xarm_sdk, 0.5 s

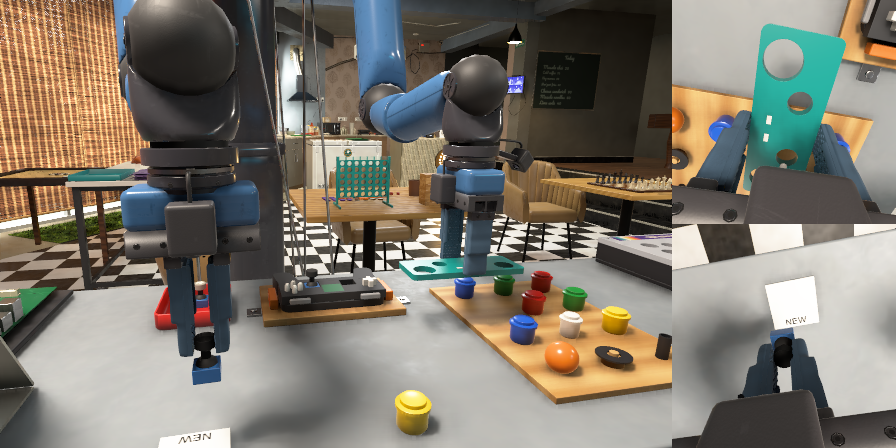R 564 -237 107, 3 1 -100, -24 -97 -1, 16. L 481 121 100, 0 0 -100, -96 26 0, 57. Base. Camera 902 -293 275, -86 45 -22, 46 89 1
right.set_servo_cartesian([563.6, -236.6, 106.9, -179.2, -1.4, -14.0])
right.set_gripper_position(146)
left.set_servo_cartesian([481.5, 121.5, 100.4, -179.8, -0.1, -105.3])
left.set_gripper_position(513)
base.move(0.0, 0.0, 0.0)

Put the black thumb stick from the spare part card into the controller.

right.set_servo_cartesian([484.8, -143.2, 112.0, -175.0, -5.2, -14.7])
right.set_gripper_position(0)
left.set_servo_cartesian([480.8, 121.8, 100.9, -179.8, -0.1, -105.3])
left.set_gripper_position(426)
base.move(0.0, 0.1, 0.0)
